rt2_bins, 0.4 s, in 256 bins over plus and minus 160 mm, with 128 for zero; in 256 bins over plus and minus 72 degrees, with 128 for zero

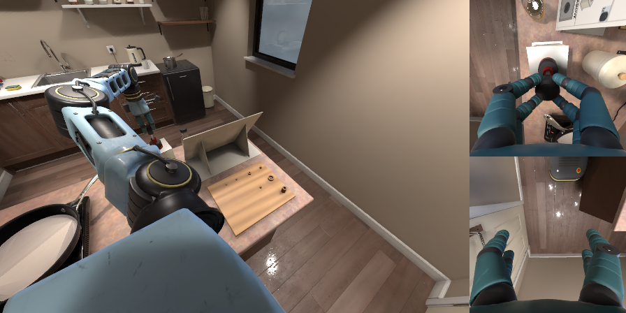R 485 -239 1285, 0 0 -100, 0 100 0, 112, tips 19 -66 131, 19 66 131, -19 66 131, -19 -66 131. L 78 783 1171, -1 0 -100, 8 -100 0, 13, tips 19 14 130, 19 -15 130, -19 -14 131, -19 14 130. Base. Head 58 45. Camera 95 72 1579, 38 60 -71, 85 -53 0

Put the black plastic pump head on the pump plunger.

0 128 128 128 128 128 128 0 128 128 128 128 128 128 128 128 128 128 128 128 129 128 125 128 128 128 255 128 125 127 128 132 125 128 132 126 128 124 126 128 128 128 128 128
